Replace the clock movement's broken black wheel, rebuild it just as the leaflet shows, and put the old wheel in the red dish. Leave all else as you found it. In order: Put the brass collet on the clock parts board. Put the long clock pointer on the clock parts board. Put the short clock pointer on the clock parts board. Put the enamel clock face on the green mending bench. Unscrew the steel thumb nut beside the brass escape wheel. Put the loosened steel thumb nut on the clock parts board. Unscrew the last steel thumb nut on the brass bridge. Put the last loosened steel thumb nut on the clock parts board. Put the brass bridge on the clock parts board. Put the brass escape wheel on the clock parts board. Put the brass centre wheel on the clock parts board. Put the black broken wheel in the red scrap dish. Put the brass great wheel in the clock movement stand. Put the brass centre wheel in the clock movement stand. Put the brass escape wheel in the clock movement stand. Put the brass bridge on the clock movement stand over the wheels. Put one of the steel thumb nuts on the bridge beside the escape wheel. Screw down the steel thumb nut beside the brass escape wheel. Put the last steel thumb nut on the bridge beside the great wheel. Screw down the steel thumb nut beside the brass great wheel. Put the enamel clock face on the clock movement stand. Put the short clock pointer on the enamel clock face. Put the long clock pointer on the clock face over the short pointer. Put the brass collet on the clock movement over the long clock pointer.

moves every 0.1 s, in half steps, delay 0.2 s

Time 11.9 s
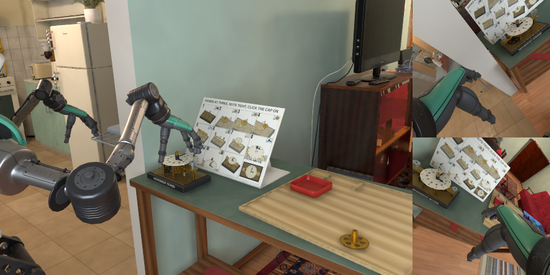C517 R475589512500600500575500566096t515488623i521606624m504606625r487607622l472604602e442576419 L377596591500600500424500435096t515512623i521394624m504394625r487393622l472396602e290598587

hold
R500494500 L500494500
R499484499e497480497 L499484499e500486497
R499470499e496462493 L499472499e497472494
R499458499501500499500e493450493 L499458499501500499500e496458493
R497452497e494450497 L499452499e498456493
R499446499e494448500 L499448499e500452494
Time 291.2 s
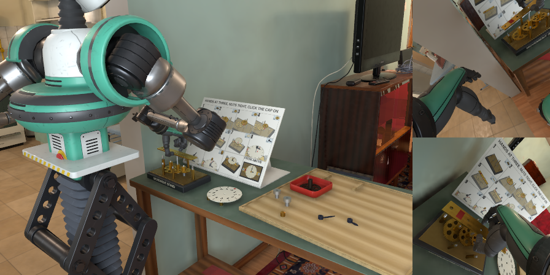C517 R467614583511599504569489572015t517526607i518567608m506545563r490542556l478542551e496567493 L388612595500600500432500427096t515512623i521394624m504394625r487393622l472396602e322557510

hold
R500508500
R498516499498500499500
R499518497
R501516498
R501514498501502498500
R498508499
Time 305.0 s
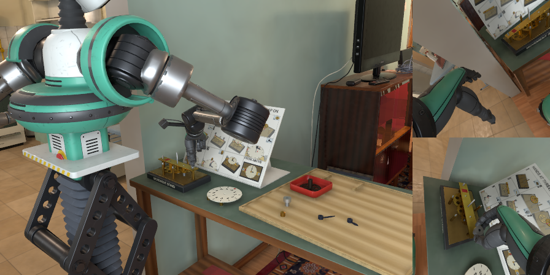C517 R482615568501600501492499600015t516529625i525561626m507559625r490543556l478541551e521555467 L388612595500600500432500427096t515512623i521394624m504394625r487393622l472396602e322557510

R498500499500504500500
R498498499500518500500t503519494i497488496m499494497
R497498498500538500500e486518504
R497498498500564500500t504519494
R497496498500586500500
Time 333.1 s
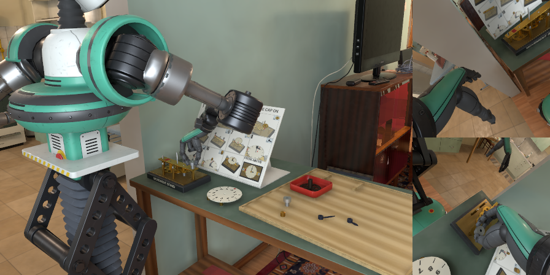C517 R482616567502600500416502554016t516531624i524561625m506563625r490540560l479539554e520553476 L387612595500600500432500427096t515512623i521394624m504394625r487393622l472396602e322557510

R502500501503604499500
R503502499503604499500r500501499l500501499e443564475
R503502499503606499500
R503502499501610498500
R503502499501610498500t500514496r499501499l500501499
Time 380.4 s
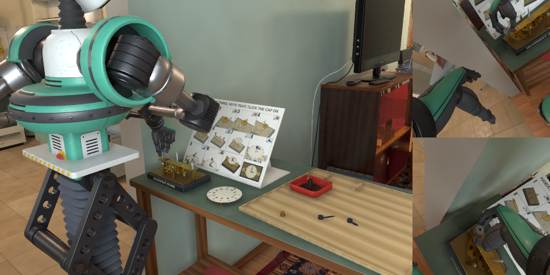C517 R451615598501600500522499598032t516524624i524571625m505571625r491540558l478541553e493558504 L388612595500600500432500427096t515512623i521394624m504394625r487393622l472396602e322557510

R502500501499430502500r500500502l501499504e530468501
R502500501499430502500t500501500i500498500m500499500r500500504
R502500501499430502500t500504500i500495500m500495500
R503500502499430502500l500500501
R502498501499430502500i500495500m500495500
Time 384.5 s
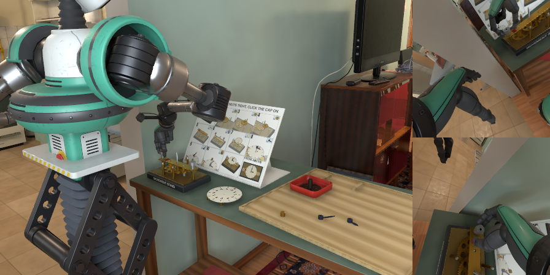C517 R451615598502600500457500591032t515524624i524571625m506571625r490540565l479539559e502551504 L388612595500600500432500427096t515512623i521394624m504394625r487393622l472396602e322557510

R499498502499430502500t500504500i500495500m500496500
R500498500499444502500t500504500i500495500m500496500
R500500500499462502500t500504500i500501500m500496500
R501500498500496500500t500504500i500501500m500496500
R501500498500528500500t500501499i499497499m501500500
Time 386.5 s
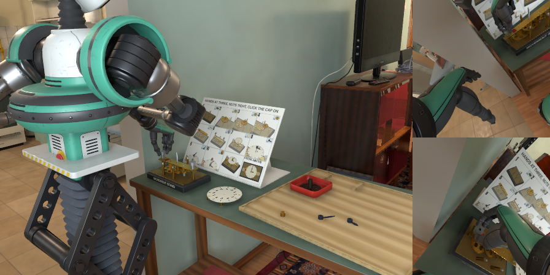C517 R451616598500600501566499575018t514531624i525564625m506564625r490540558l478541553e483560508 L387612595500600500432500427096t515512623i521394624m504394625r487393622l472396602e322557510

R502498501500454500500t500498500i500503500m500503500e543490485
R503500499500438500500t500494500i500506500m500506500r500500502l500500501
R503500499499432502500t501493500r500501503l501498503
R503500499499430502500i499503500m500504500r500500504l501499504
R503498499499430502500r500500504l501499504e545476489
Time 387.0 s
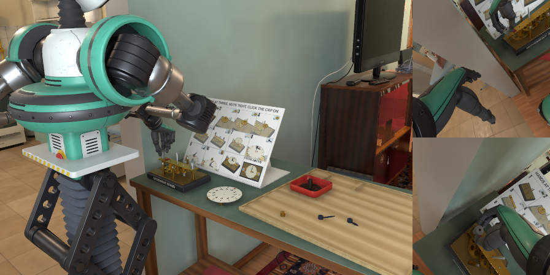C517 R451615598501600501532499595028t514526624i524570625m506569625r490540560l478541554e491558505 L387612595500600500432500427096t515512623i521394624m504394625r487393622l472396602e322557510

R501500498497430501500r500500502l500500502
R502500501499428502500t500499501r500500502l500500502
R502500501499428502500t500502501i500497500m500497500r500500502
R502498501499430502500t500504500i500495500m500496500
R502498501499430502500t500505500m500496500
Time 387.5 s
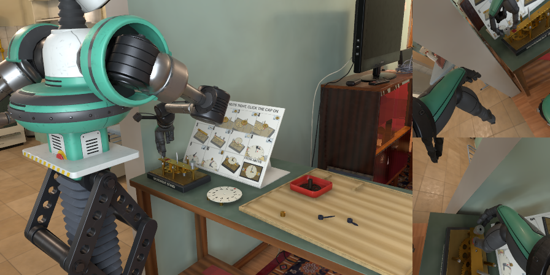C517 R451616598501600501467500594034t515522624i524572625m506572625r490540565l479539559e501553503 L387612595500600500432500427096t515512623i521394624m504394625r487393622l472396602e322557510

R502498501499430502500t500505500i500495500m500496500
R500500500499434502500t500504500i500495500m500496500
R499500502501446503500t500504500i500501500m500496500
R500500500500462500500t500504500i500501500m500495500
R501498498500482500500t500504500m500501500
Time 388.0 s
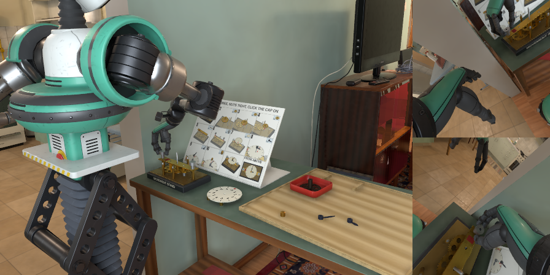C517 R451616599501600501418500557021t515529624i524566626m506565625r490540566l479539559e497550508 L388612595500600500432500427096t515512623i521394624m504394625r487393622l472396602e322557510

Rt500502499i500498499m500499499
Rt500506498i500495499m500497498r500500498l500500499
Rt501508497i499494499m500494498r500500497l501500497
R500500500500504500500i499495499r500500497
R498498499500520500500t501509498i499495499m500494498r500500497l501501497
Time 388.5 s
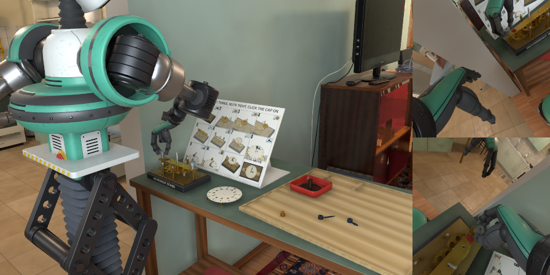C517 R452616599501600501412500547018t515532624i524566625m506564625r490540565l478539559e493550510 L388612595500600500432500427096t515512623i521394624m504394625r487393622l472396602e322557510

R501498498500540500500t501510497r500500497
R501500498501558498500r500500497l500500498
R499500497501572498500t502512497i499494499m500493498r500500497l500500498e531512469
R499498497502578501500t502513496i499493498m500492497l500500498
R500500500502580501500t502514496i499492498r500501497l500501498e505524480
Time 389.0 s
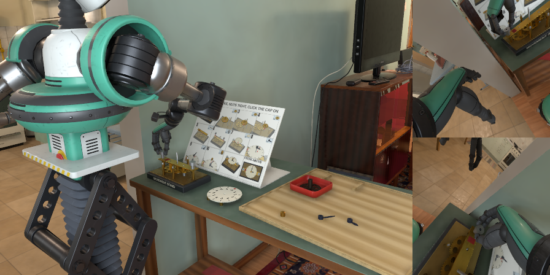C517 R451616598502600501432500574017t515533624i524565625m506564625r490540560l479540555e499550506 L388612595500600500432500427096t515512623i521394624m504394625r487393622l472396602e322557510

R498500499500582500500m500491496l500501498
R498498499501590498500
R497500501501598498500r500501499l500501499
R497500501501600498500e442514525
R498498499501594498500e440498537
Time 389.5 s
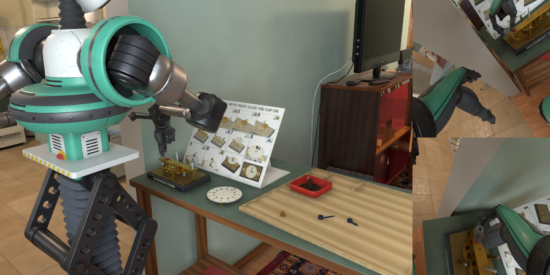C517 R451615598501600501505499600016t515533624i524565625m507563625r490541557l478541552e498557502 L388612595500600500432500427096t515512623i521394624m504394625r487393622l472396602e322557510

R499500502501576498500m499492497r499501499
R499500502501552498500t502510497i499495498m499495498
Rt501503499i500499499m500499499r501500500
R500500500498502499500t501500500i500501500m501501500r501499501
R501500498498488499500t501499500i500502500m501502500
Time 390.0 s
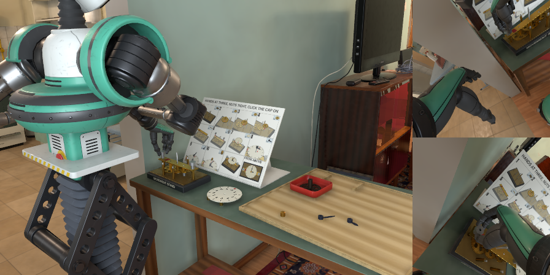C517 R451616599501600502566498575017t514532624i524564625m506563625r490542556l478542551e484560508 L387612595500600500432500427096t515512623i521394624m504394625r487393622l472396602e322557510

R501500498498474499500t500499500i500503500m500502500
R500500500498454499500t500498500i500503500m500503500e543490485
R500500500497438501500t500493500i500506500m500506500r499500502l500499501
R503498499499430502500t500492500m500507500r499499502l501498503
R504498498499428502500m500504500r500499505l501497504
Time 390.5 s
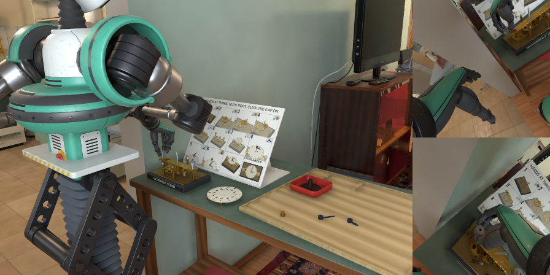C517 R451616599502600501544498590023t515529624i524568625m507567625r491541557l478542551e488559506 L387612595500600500432500427096t515512623i521394624m504394625r487393622l472396602e322557510

R503498499499430502500l500499505e544476488
R503500499499430502500r500500503
R502500501497430501500r500500502l500500503
R502500501497430501500t501504500i499497500m500497500r500500504l501500503
R502500501499430502500t501505500i499496500m500496500
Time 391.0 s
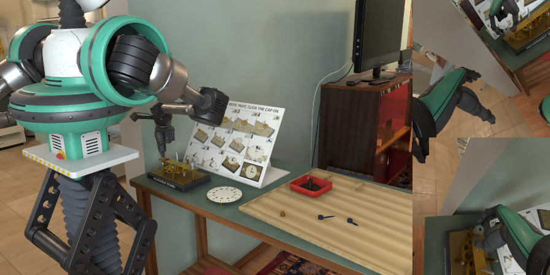C517 R451616598501600501480500598035t514522624i524572625m507572625r490540563l478539557e500554503 L388612595500600500432500427096t515512623i521394624m504394625r487393622l472396602e322557510

R502500501499430502500i500496500m500496500
R502498501499428502500t500504500i500496500m500496500
R500498500499432502500t500504500i500496500m500496500
R497498501501446503500i500496500m500496500
R500500500501468503500t500504500i500501500m500501500
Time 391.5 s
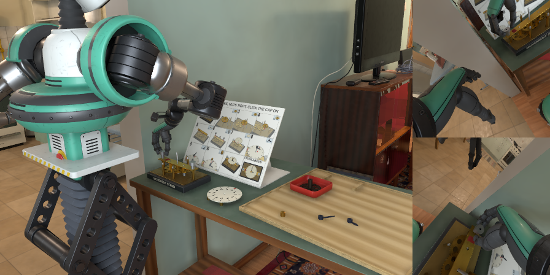C517 R452616599502600501424501565024t515528624i524568625m507567625r491540566l479539560e499550506 L388612595500600500432500427096t515512623i521394624m504394625r487393622l472396602e322557510

R501500498500502500500t500504500
R501500498500534500500t500501500i500498500m500499500
R499500497500560500500t500505498i499495499m499495499r499500498l500500498e532518468
R499500497500576500500t501507498i499494499m499494499r500500497e521536459
R500498500503582499500t501508497i499494498m500494498r500500497l501500497
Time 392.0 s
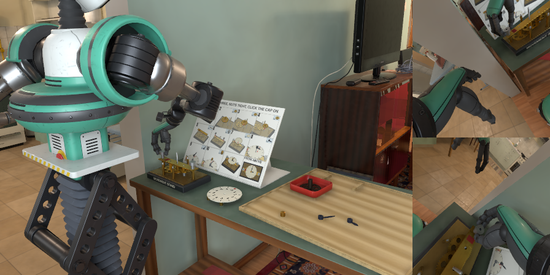C517 R452616599501600501423500564020t515531624i524566626m507566625r491540566l479539560e496550508 L388612595500600500432500427096t515512623i521394624m504394625r487393622l472396602e322557510

R500498500503584499500t502509497i499494498m500494498r500500497
R498498499501586498500t502511496i499493498m500494497r500500497l501500497
R498498499501592498500t502513496i499492498m500493497r500500497
R497498501503598499500t502513496r500500497l500500498e452526512
R497498501503600499500r500500497l500500498e452496535
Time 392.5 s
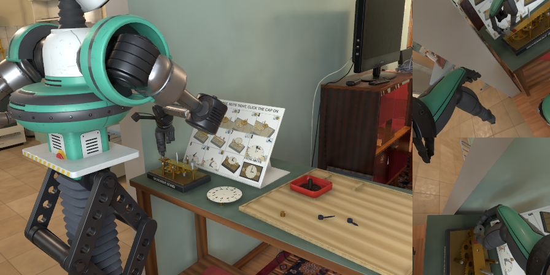C517 R451616598501600500490500600017t515533623i524565625m506564625r490540561l480539556e498558500 L388612595500600500432500427096t515512623i521394624m504394625r487393622l472396602e322557510

R499498502501592498500l500500498e448486544
R499498502499570497500
R500498500499546497500t503514496r499501499l500501498
R500498500499522497500
Rt503512496i499494498m499494498r500501499
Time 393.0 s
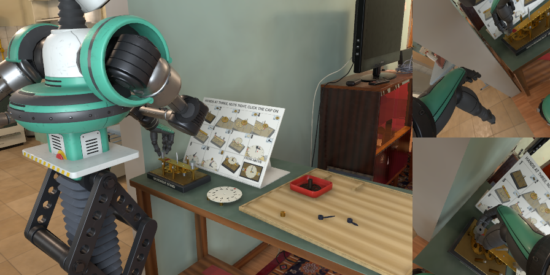C517 R451616598500600501563499578016t514532623i524564625m507563625r491540558l479540553e485560507 L387612595500600500432500427096t515512623i521394624m504394625r487393622l472396602e322557510

R500498500500500500500t502509498i499496499m499496499r500501499l500501499
hold
Rt501506498i499497499m500498499
R500498500500498500500t500501500i500499500m500499500l500499500
R500498500500492500500t500499500i500501500m500501500r500499501
R500498500500482500500t500499500i500501500m500501500
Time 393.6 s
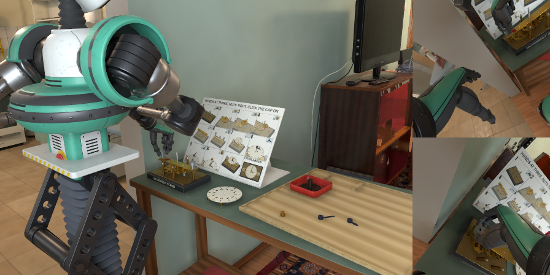C517 R451616598501600501567499574017t515532624i524565625m506564625r490541557l478541551e482560508 L388612595500600500432500427096t515512623i521394624m504394625r487393622l472396602e322557510

R503500499500470500500t500498500i500502500m500502500
R503500499498450499500t500498500i500503500m500503500
R501500498498436499500t500493500i500505500m501506500r500500502l501500502e554486482
R503498499499430502500r500500504l501499505
R503498499499430502500t501495500m500504500r500499504
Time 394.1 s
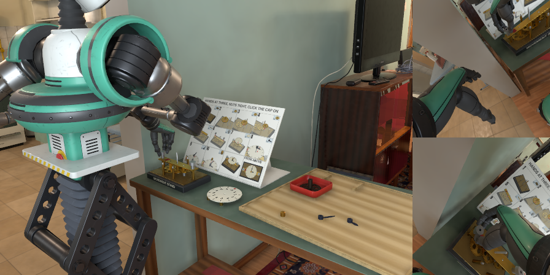C517 R451616598501600501547499588023t514529624i524567625m506566625r490540557l478540551e488560506 L387612595500600500432500427096t515512623i521394624m504394625r487393622l472396602e322557510

R503500499499430502500i500501500r500501504
R503500499499430502500r500501503l500500502e534470496
R503500499499430502500r500501503
R502500501499430502500t500504500i500496500m500496500r500500503l500500503
R502500501499430502500i500495500m500495500
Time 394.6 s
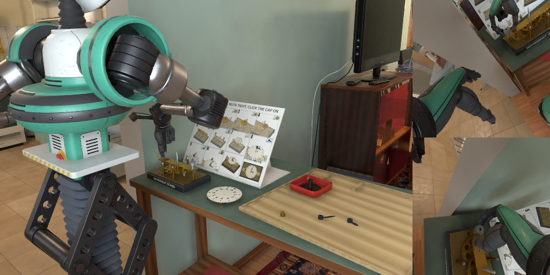C517 R451616598501600501484500599034t515522624i524571625m506572625r490540563l479539556e500554503 L388612595500600500432500427096t515512623i521394624m504394625r487393622l472396602e322557510

R502498501499430502500t500504500i500495500m500495500
R501498503499428502500t500503500i500495500m500495500
R499500502499434502500t500503500i500499500m500495500
R498500499499450502500t500503500i500501500m500495500
R499500497500474500500t500503500i500501500m501500500
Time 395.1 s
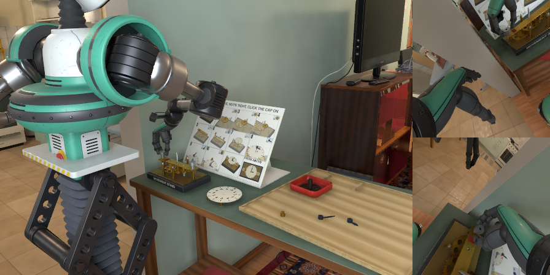C517 R452616599502600501427501568024t515527624i524567626m506566625r490540566l479539559e499550507 L388612595500600500432500427096t515512623i521394624m504394625r487393622l472396602e322557510

R501498498500510500500t500504500m500501500
R501500498500540500500
R500500496500564500500t500501500i500498500m500498500e538506469
R498500496501578498500t501506498i499495499m500494498r500500499l500500499e527526465
R498500499503582499500t501512496i499492498m500491497r500500497l501500497e510536466
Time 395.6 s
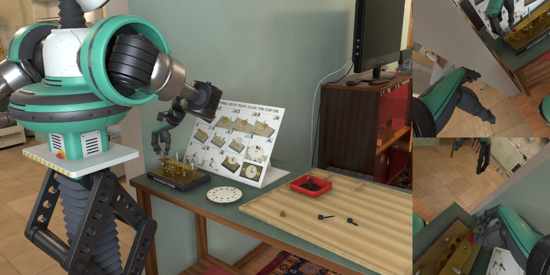C517 R452616599501600501421500561020t515531624i524567626m506565626r490540566l479539559e497550508 L388612595500600500432500427096t515512623i521394624m504394625r487393622l472396602e322557510

R500500500503584499500t502515495i499492498m500489496
R500498500503588499500t502515495i499492498r500500497l501501497
R497498501503594499500r500500497e468526505
R497498501501598498500m499490496l500500498e456514521
R499498502501600498500i499493498r500500497l500500498e444502535
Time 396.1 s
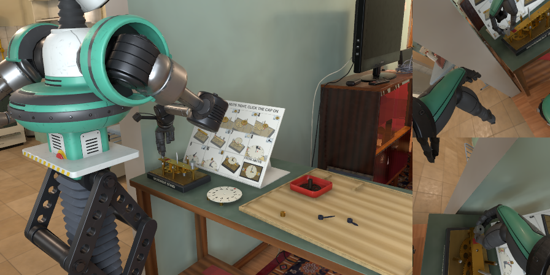C517 R451616598501600500485500599017t515532624i524565625m507564626r490540563l479539556e498558501 L387612595500600500432500427096t515512623i521394624m504394625r487393622l472396602e322557510

R499498502501588498500
R499498502502566497500r499500497l500501498
R499498502501540498500t501508498i499497499m500495498r500500499l500500499
R500498500t500501500i500501500m500501500r500500501l500500501
R500498500501496498500t500499500
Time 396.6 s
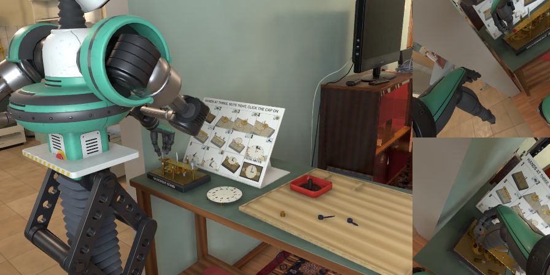C517 R451616598500600501561499579017t515532624i524564625m506563625r490540559l479540553e485560507 L387612595500600500432500427096t515512623i521394624m504394625r487393622l472396602e322557510

R500498500501482498500t500499500i500502500m500501500e520494497
R502498501498464499500t500498500i500502500m500502500
R503500499498446499500t500498500i500503500m500503500
R503500499500434500500t500493500i500506500m500507500r500500502l500500502
R503500499499430502500i500504500r500499503e553482479
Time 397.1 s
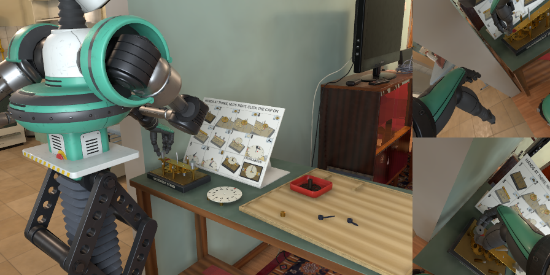C517 R451616598501600501555499583021t515529624i524566625m506565626r490540560l479540554e486559507 L387612595500600500432500427096t515512623i521394624m504394625r487393622l472396602e322557510

R503498499499430502500
R503498499499430502500t500498500r500500502l500500502
R503500499497430501500r500500502
R503500499497430501500l500500502
R502500501499428502500t500505500i500495500m500494499r500500502l501499503
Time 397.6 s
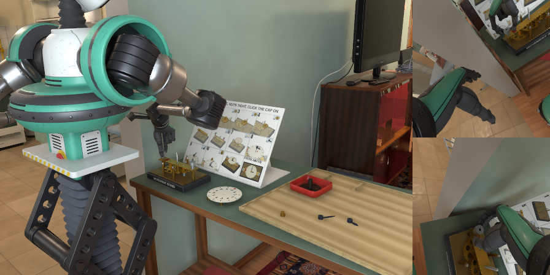C517 R451616598501600501494499600034t515523624i524571625m506572626r490540563l478540556e499555503 L388612595500600500432500427096t515512623i521394624m504394625r487393622l472396602e322557510

R502500501499430502500
R502498501499430502500i500495500m500494500
R502498501499430502500t500504500i500495500m500495500
R500500500501438503500i500499500m500498500
R498500499499452502500t500504500m500501500
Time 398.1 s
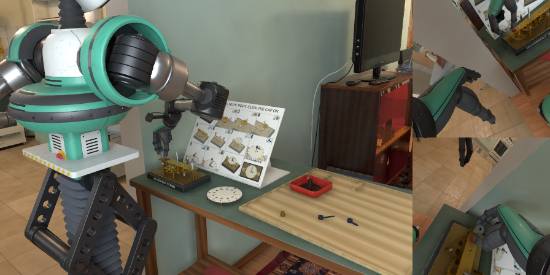C517 R452616598502600500434501575025t515527624i524567625m506567625r490540566l479539560e500550506 L388612595500600500432500427096t515512623i521394624m504394625r487393622l472396602e322557510

R500500500500470500500t500504500
Rt500504500
R501498498500498500500t500502499i499497499m500498499
Rt501508497i499494498m500494498r500501498l500500498
R500500500t501514495i499491498m500492497r500500497
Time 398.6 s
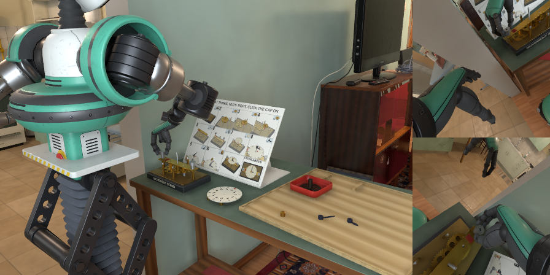C517 R452616599501600501411500546020t515531625i524566626m506566626r490540566l479539560e493550510 L387612595500600500432500427096t515512623i521394624m504394625r487393622l472396602e322557510

R500500500500510500500t502515495i499491498m500491497l501500497
R500498500500528500500r500500497e527498485
R500498500500548500500r500500497l501500497
R501500498500566500500m499493498e538508469
R501500498503576499500r499500497l500500498e526522466
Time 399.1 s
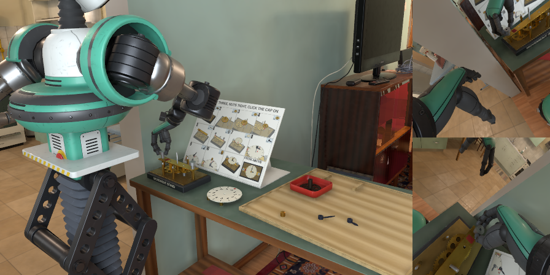C517 R451616599501600501416500555016t515532624i524564625m507564625r491540562l480539557e495550509 L387612595500600500432500427096t515512623i521394624m504394625r487393622l472396602e322557510

R501500498503580499500l500500498
R500500500500580500500
R500500500500584500500m500493497r500501498l500501498
R500500500503592499500
R499500502503598499500
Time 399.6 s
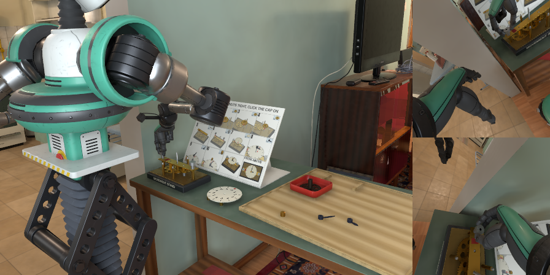C517 R451616598501600500469500595016t515533623i524565625m506564625r490540559l479539554e501554502 L387612595500600500432500427096t515512623i521394624m504394625r487393622l472396602e322557510

R499500502501600498500t501514496r500501499l500501499e437512531
R499500502501588498500e439496539
R499500502501566498500
R500500500498540499500t501507498i499496499m500497499
Rt501500500i500501500m500500501
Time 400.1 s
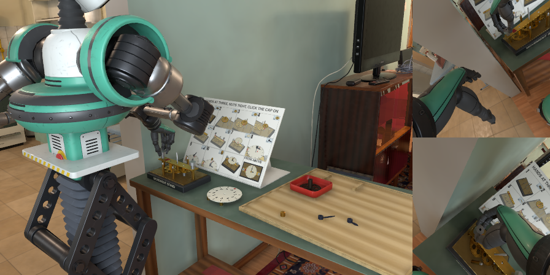C517 R451616598500600502552499585016t515532624i524564625m506563625r490541557l478541552e488559506 L387611595500600500432500427096t515512623i521394624m504394625r487393622l472396602e322557510

R503500499498496499500t501499500i500502500m500501500
R503500499500482500500t501499500i500502500m500502500
R500500500500464500500t500499500i500502500m500502500
R501500498498446499500t500498500i500503500m500503500e548490484
R503500499498434499500t500493500i500505500m500506500r500498503l500499502
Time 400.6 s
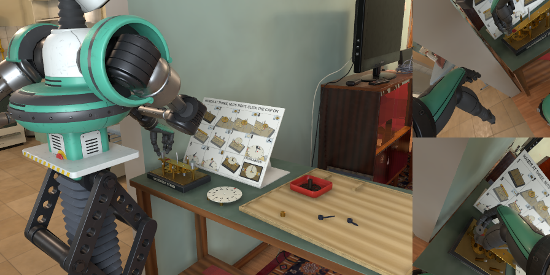C517 R451616598500600501562499579020t516530624i524566625m506565625r490541557l478541552e485560508 L387612595500600500432500427096t515512623i521394624m504394625r487393622l472396602e322557510

R503498499499430502500r500499506l501497503
R503498499499430502500t500495500r500500505l501498505
R502498501499430502500r500500503e541472493
R502498501499428502500r500500502
R503500499499428502500t500499500r500500502l500500502
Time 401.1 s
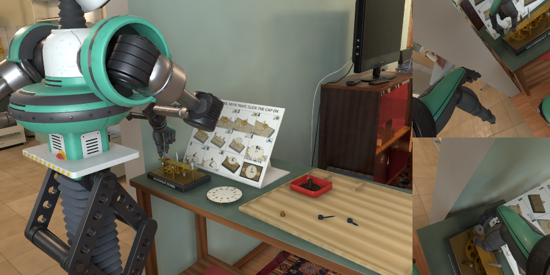C517 R451616598501600501508499600033t515523624i524571625m506571625r490540562l479539555e497556503 L388612595500600500432500427096t515512623i521394624m504394625r487393622l472396602e322557510

R500498500499430502500t500504500i500495500m500495500r500501503l500500503
R502498501499430502500
R502498501499430502500i500494500m500495500
R501498503499430502500t500503500i500494500m500495500
R499498502499438502500t500503501i499499500m500495500
